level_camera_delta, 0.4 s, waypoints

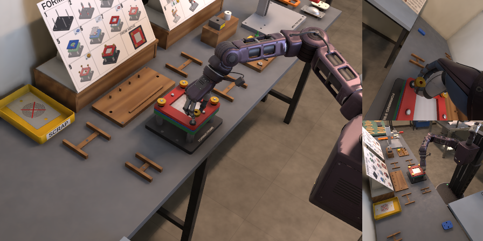R 155 941 1023, 1 100 0, -80 1 -60, 20, tips 13 23 104, 20 57 105, 5 56 105, -9 35 47, -18 35 43. Base. Camera 1080, 8 69 72, 99 -11 0

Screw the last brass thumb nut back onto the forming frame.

R494504494500496500486t501516496i499491498m500492497r500500500l501499501 B500500500
